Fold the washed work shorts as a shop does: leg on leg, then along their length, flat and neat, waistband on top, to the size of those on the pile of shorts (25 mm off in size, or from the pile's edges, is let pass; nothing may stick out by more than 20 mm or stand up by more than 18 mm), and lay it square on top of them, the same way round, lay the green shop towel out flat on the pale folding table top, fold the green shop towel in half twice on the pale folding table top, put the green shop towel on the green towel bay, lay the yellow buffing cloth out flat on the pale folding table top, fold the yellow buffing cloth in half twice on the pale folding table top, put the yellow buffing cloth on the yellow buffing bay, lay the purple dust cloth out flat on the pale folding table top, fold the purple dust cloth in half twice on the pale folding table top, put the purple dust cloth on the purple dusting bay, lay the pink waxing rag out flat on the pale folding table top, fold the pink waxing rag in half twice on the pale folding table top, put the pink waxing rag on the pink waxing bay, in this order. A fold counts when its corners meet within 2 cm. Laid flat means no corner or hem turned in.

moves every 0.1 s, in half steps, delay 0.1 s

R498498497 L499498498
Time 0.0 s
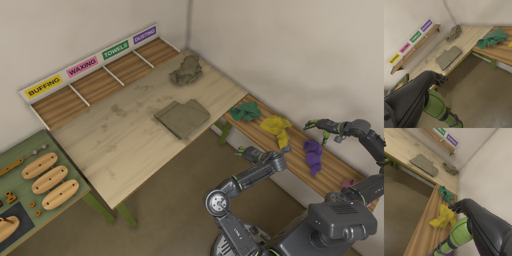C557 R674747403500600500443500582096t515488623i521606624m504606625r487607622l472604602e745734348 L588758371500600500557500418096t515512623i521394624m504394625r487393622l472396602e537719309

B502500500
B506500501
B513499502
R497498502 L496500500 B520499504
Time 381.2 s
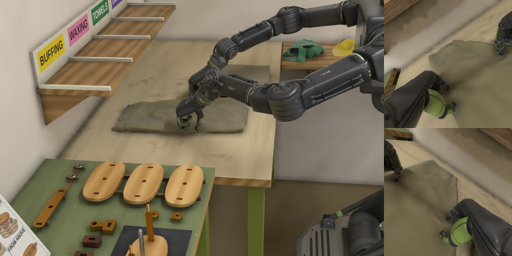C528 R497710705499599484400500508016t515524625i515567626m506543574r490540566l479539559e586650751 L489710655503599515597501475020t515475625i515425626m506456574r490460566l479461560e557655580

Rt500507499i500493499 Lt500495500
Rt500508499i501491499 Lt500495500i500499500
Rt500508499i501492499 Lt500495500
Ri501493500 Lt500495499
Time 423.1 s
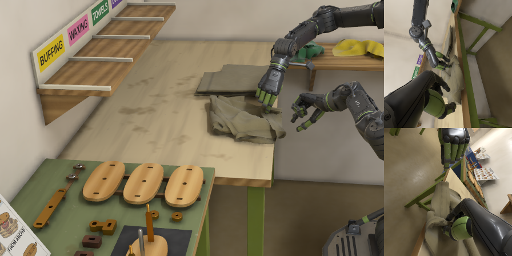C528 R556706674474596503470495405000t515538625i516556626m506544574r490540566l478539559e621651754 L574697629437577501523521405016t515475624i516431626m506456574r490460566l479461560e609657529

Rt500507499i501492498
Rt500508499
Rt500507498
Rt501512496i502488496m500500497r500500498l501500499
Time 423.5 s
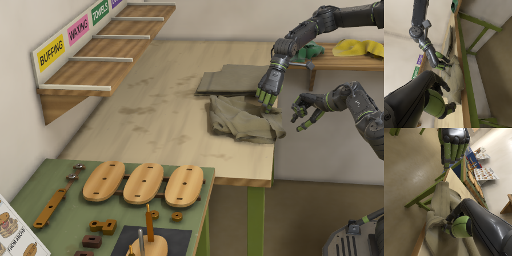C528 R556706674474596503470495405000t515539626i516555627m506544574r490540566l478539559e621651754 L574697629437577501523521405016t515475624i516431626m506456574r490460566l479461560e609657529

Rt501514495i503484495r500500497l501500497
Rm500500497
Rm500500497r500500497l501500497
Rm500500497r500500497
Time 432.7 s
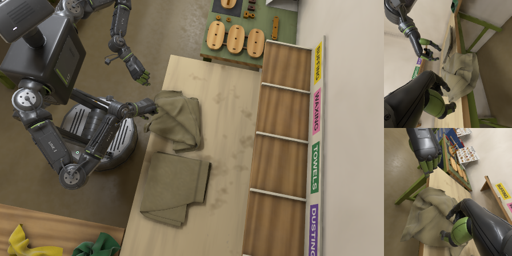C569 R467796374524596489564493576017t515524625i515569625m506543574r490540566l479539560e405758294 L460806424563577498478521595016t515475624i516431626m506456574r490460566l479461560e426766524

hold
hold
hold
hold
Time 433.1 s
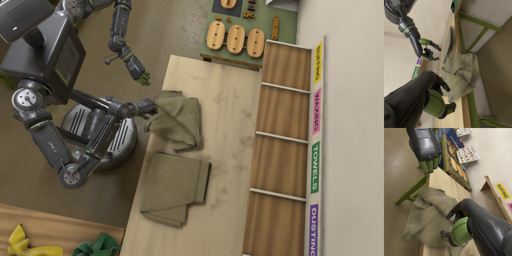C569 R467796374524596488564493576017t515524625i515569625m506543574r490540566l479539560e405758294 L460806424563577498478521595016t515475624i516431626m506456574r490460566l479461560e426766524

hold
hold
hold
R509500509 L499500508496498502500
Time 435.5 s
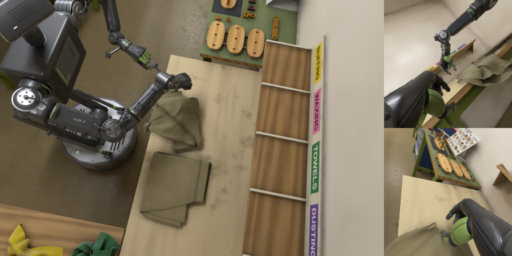C569 R502802414500600500577500564017t515524625i515569625m506543574r490540566l479539560e435759339 L458816449563564457451576542017t515475624i516431626m506456574r490460566l479461560e399760539

hold
hold
hold
R496498500500494500500t500503499i500499500
R496498502500488500500t501508498i501495499m500500498r500500498l500501498
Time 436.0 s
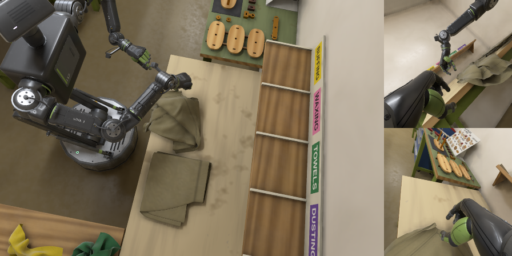C569 R502802414501600501577499564017t515524625i515569625m506543574r490540566l479539560e436759339 L458817449563564457451576542017t515475624i516431626m506456574r490460566l479461560e399760539

R494500506500482500500t500502500i500499500m500501500r500500499l501500500
R491506507500478500500t500504499i500496499m500500499r500500499l500500499
R491510509500474500500t500507499i500493499m500500497r500500497l500500497
R493514510500472500500t500499500i500501500m500500501r500500501l500500501
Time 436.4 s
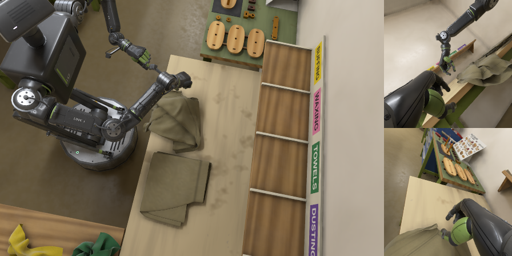C569 R501803416500600500567500574010t515530623i516566624m506544573r490540565l479539559e436760341 L458816449563564457451576542017t515475624i516431626m506456574r490460566l479461560e399760539

R493516508500470500500t500495501
R494520506500470500500i499505501l500500502
R496522502500474500500
R496526500500478500500
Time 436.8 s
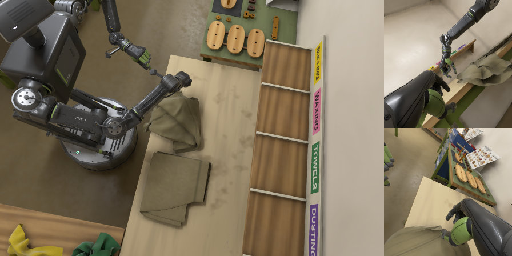C569 R500807418500600500551500586013t515527624i516567625m506544574r490540566l479539560e436762343 L458817449563564457451576542017t515475624i516431626m506456574r490460566l479461560e399760539

R498532500500484500500
R498538500500490500500
R498536500500492500500
R500528498
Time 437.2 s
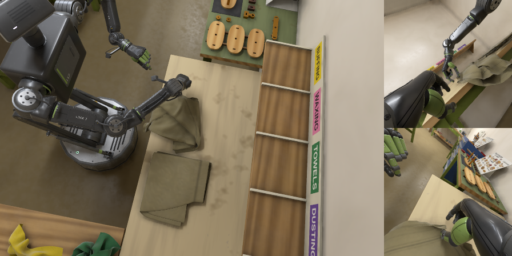C569 R500814418500600500540500592014t515526624i515568625m506544574r490540566l478539559e435765347 L458816449563564457451576542017t515475624i516431626m506456574r490460566l479461560e399760539

R500514498
hold
hold
Rt500505500i500496500
R498498500
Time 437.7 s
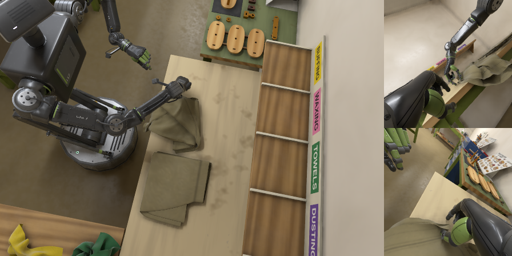C569 R500819418500600500538500592014t515526624i515568625m506544574r490540566l478539559e435767348 L458816449563564457451576542017t515475624i516431626m506456574r490460566l479461560e399760539

R498498502i500496500
R498498504t500504500i501496500
Ri501496500
Rt500503500i500496500
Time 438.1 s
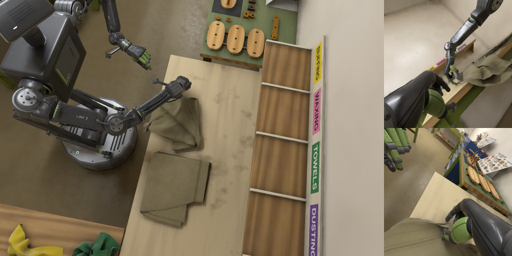C569 R500819419500600500538500592007t515531624i515564625m506544574r490540566l478539559e435767349 L458817449563564457451576542017t515475624i516431626m506456574r490460566l479461560e399760539

Rt500504500i500496500
Rt500504500i500496500
Rt500504500i501496500
Rt500505500i501495500
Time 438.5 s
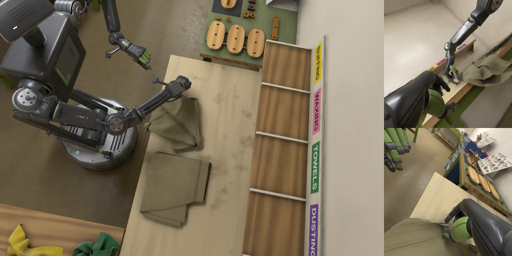C569 R500819419500600500538500592001t515535624i516559625m506544574r490540566l478539559e435767349 L458817449563564457451576542017t515475624i516431626m506456574r490460566l479461560e399760539

Rt500505500i501495500
Rt499505500i500495500
Rt499506500i500494499
Rt500507499i501493498
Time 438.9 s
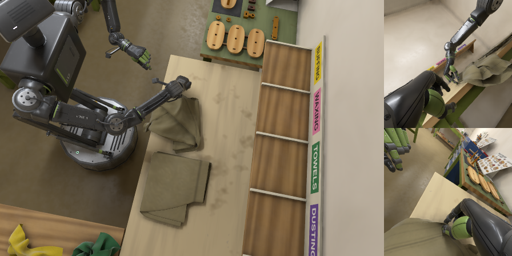C569 R500819419500600500538500592000t515539625i516555626m506544574r490540566l478539559e435767349 L458817449563564457451576542017t515475624i516431626m506456574r490460566l479461560e399760539

Rt500508499i501493498
Rt501506498i501494498
Rt501510496i502490497m500500498r500500498l501500499
Rt501514495i502486495m500500497r500500497l501500497
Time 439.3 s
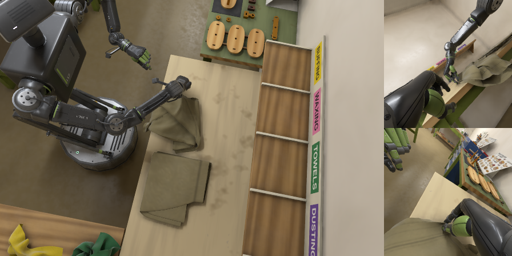C569 R500819419500600500538500592000t515540626i516554626m506544574r490540566l478539559e435767349 L458817449563564457451576542017t515475624i516431626m506456574r490460566l479461560e399760539

Rt501514495m500500497r500500497
Rm500500497r500500497l501500497
Rm500500497r500500497
Rm500500497r500500497l500500498
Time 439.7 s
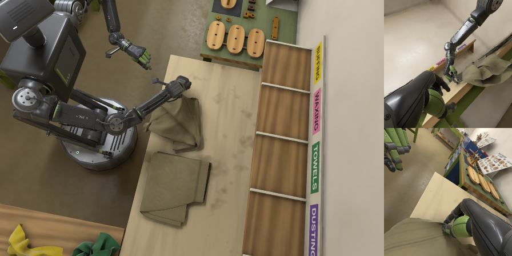C569 R500819419500600500538500592000t515540625i516553626m506544570r490540562l479539556e435767349 L458817449563564457451576542017t515475624i516431626m506456574r490460566l479461560e399760539

Rm500500497r500500497l500500498
Rm500500497l500500498
R498496498m500500497r500501497l500501498
R496490496500500498500m500500497l500501498
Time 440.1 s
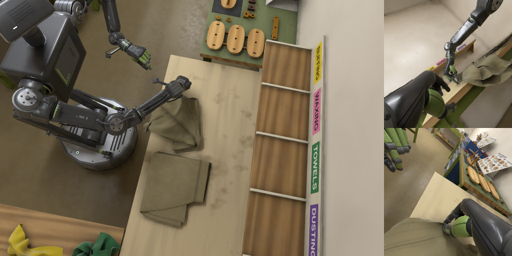C569 R500819419500600500538500592000t515540625i516553626m506544566r490540559l479539553e435767349 L458817449563564457451576542017t515475624i516431626m506456574r490460566l479461560e399760539

R494482494m500500497
R493474491502500496500m500501498r500501499l500501499
R491468491502502496500
R491464487500502496500m500501499r499501499l500501499e502484472
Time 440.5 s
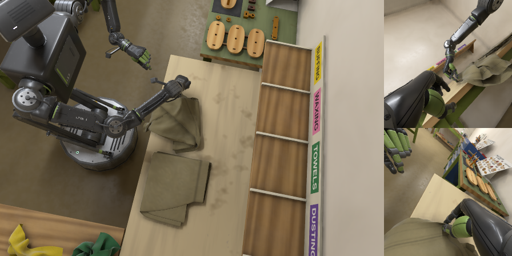C569 R500815418502600501538499592000t515540625i516553626m506545563r490541557l478541551e435767346 L458817449563564457451576542017t515475624i516431626m506456574r490460566l479461560e399760539

R491464485500502496500r499501499
R491462487500502496500r499502499
R491464489500502496500
R495470492502502496500r500501500
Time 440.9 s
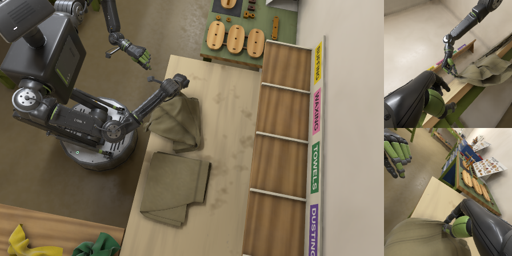C569 R498807415505600501540498592000t515540625i516553626m506545562r490543556l478542551e435764340 L458816449563564457451576542017t515475624i516431626m506456574r490460566l479461560e399760539

R496480494502502498500
R496490498
hold
hold
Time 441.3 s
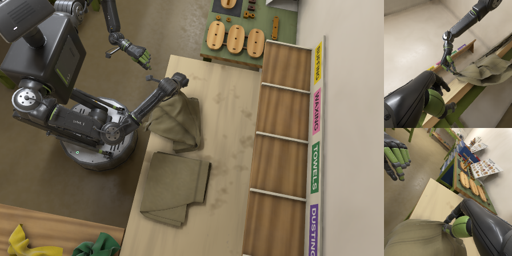C569 R498804414506600501541496591000t515540625i516553626m506545562r490543556l478542551e434763337 L458817449563564457451576542017t515475624i516431626m506456574r490460566l479461560e399760539

hold
hold
R498498496
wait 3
R491492489500502498500
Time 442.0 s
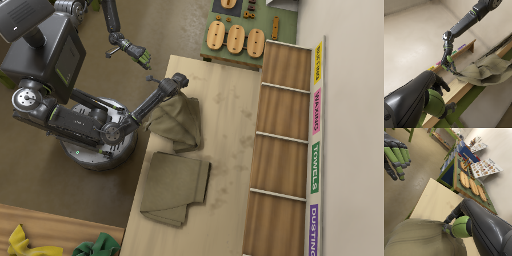C569 R498804414506600501541496591000t515540625i516553626m506545562r490543556l478542551e434763337 L458817449563564457451576542017t515475624i516431626m506456574r490460566l479461560e399760539

R481486479500504496500
R474478468498504494500
R470472462498504494500
R467472458499506492500
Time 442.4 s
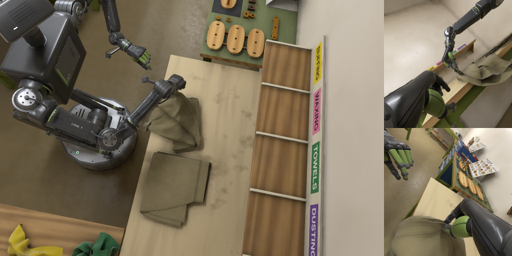C569 R494801409509600500543496590000t515540625i516553626m506545562r490543556l478542551e432762331 L458817449563564457451576542017t515475624i516431626m506456574r490460566l479461560e399760539

R461476455501506492500
R457484453501506492500e470494440
R455492453499508492500
R451498455497508492500
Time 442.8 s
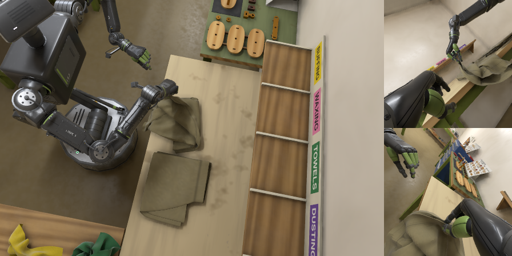C569 R486797400516599500547493588000t515540625i516553626m506545562r490543556l478542551e427762318 L458816449563564457451576542017t515475624i516431626m506456574r490460566l479461560e399760539

R447504454496508494500
R447508452499508492500
R447514452499508492500
R447516458497508492500
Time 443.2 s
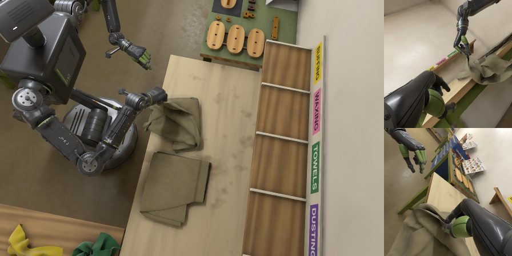C569 R474799389523597496553491585000t515540625i516553626m506545562r490543556l478542551e415763304 L458817449563564457451576542017t515475624i516431626m506456574r490460566l479461560e399760539

R448518463497508492500
R450518465499508492500
R450522465499510492500
R452532467497510492500
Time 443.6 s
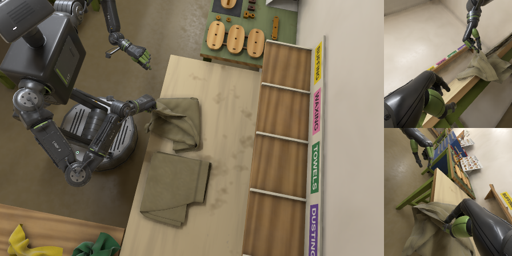C569 R465803382528596494557489582000t515540625i516553626m506545562r490543556l478542551e406766298 L458816449563564457451576542017t515475624i516431626m506456574r490460566l479461560e399760539

R454542469497510492500
R458548473499510492500
R461552479498512494500
R469556484498512496500 L498498500
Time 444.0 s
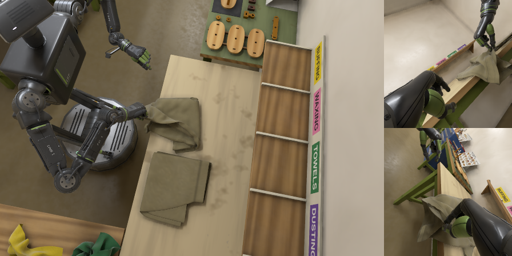C569 R456812375533594489562487577000t515540625i516553626m506545562r490543556l478542551e395771292 L458816449563564457451576542017t515475624i516431626m506456574r490460566l479461560e399760539

R477556488498510496500
R483554489498510498500
R485550489498510500500e480520503
R488542493500508500500
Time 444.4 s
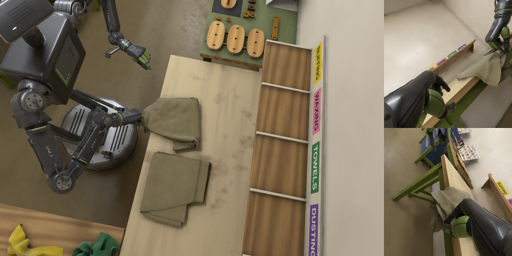C569 R451824373534593486568486572000t515540625i516553626m506545562r490543556l478542551e387778292 L458816449563564457451576542017t515475624i516431626m506456574r490460566l479461560e399760539

R492532495500506500500
R496518498
hold
hold
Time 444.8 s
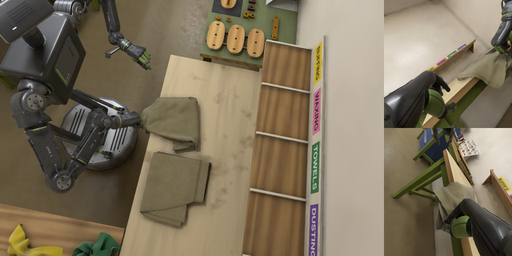C569 R450830372534593484570486570000t515540625i516553626m506545562r490543556l478542551e384781293 L458816449563564457451576542017t515475624i516431626m506456574r490460566l479461560e399760539

hold
hold
hold
R502498500
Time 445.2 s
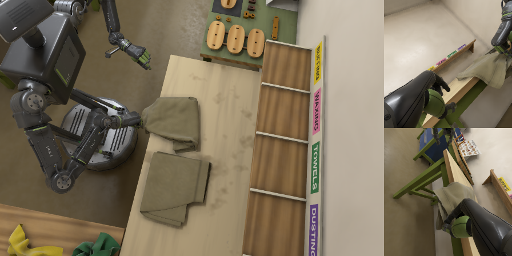C569 R450830372534593484570486570000t515540625i516553626m506545562r490543556l478542551e384781293 L458816449563564457451576542017t515475624i516431626m506456574r490460566l479461560e399760539

hold
hold
hold
hold
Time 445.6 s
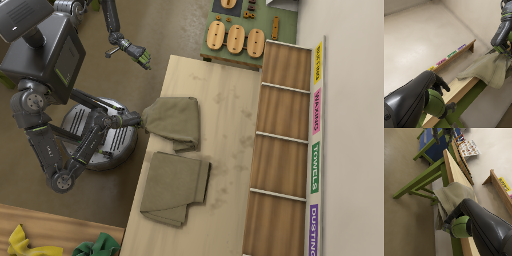C569 R450830372534593484570486570000t515540625i516553626m506545562r490543556l478542551e385781293 L458816449563564457451576542017t515475624i516431626m506456574r490460566l479461560e399760539

hold
hold
hold
hold
hold
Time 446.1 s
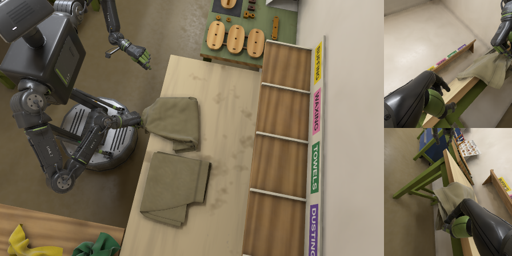C569 R450830372534593484570486570000t515540625i516553626m506545562r490543556l478542551e385781293 L458816449563564457451576542017t515475624i516431626m506456574r490460566l479461560e399760539

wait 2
R498500500t501513496
R498502498t501507497i501494498m500499503r500499502l500499501
Rt501497499i500503500m500499506r500498506l501499503
R500502496t500491499i499510499m500499510r500499506l500499505
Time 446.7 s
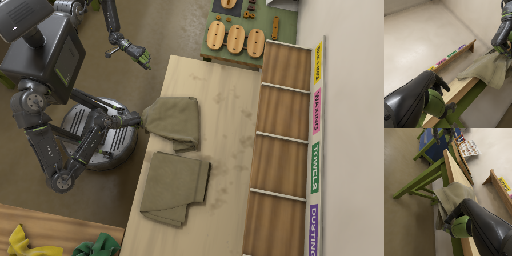C569 R450830372534593484570486570000t515540625i516553626m506544564r490542557l478541551e384781293 L458816449563564457451576542017t515475624i516431626m506456574r490460566l479461560e399760539

R500504496t500491499i499510499m500500506r500499504l500499505
R498504496m500501504r500500502l500499503
R498502496t500497500m500500502r500500502
Rr500500502l501500502
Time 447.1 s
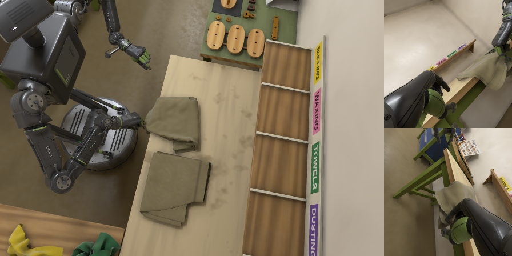C569 R450831371534593484570486570008t515531624i515563625m507545572r490541563l478539557e384781293 L458816449563564457451576542017t515475624i516431626m506456574r490460566l479461560e399760539

R498500498i500500501r500500502
Rm500499501
Ri500499500r500499501l500500501
Rr500499501
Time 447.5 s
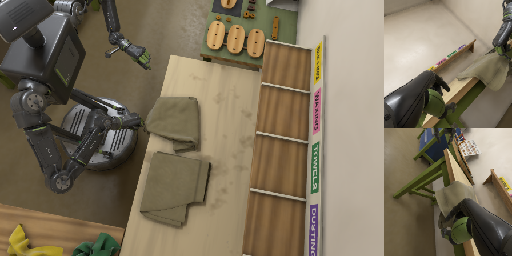C569 R450831371534593484570486570008t515530624i515564626m507543574r490541565l479540558e384781293 L458816449563564457451576542017t515475624i516431626m506456574r490460566l479461560e399760539

hold
Rl500500501
hold
hold
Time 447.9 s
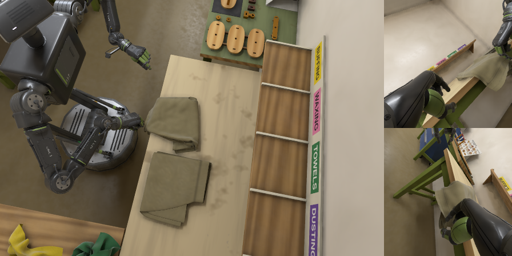C569 R450831371534593484570486570008t515530624i515563625m507543574r490540566l478539559e384781293 L458816449563564457451576542017t515475624i516431626m506456574r490460566l479461560e399760539

hold
hold
hold
hold
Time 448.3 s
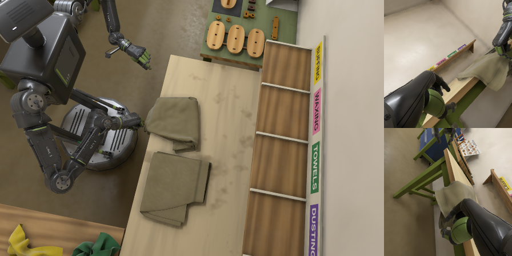C569 R450831371534593484570486570008t515530624i515563625m507543574r490540566l478539560e384781293 L458816449563564457451576542017t515475624i516431626m506456574r490460566l479461560e399760539

hold
R490504499504504496500
R480508497509508493500
R470508496511510489500
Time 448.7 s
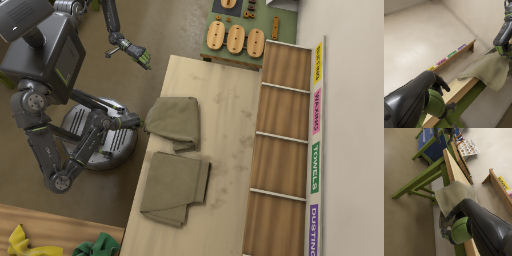C569 R448832371535593485572484568008t515530624i515563625m507543574r490540566l478539560e382781293 L458816449563564457451576542017t515475624i516431626m506456574r490460566l479461560e399760539

R468506496513512485500
R472506494515516483500
R476506492517516481500
R483506489519516479500
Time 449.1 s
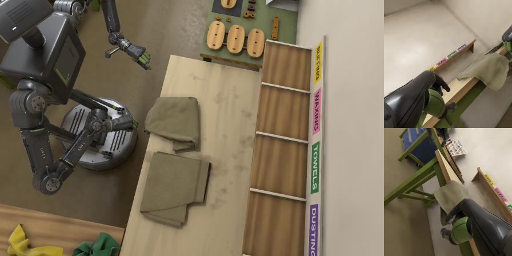C569 R443833370544589491575469558008t515530624i515563625m507543574r490540566l478539560e371785293 L458816449563564457451576542017t515475624i516431626m506456574r490460566l479461560e399760539

R489506487519514479500
R491504489519514479500
R493504489519514481500e457512511
R493504491519514481500
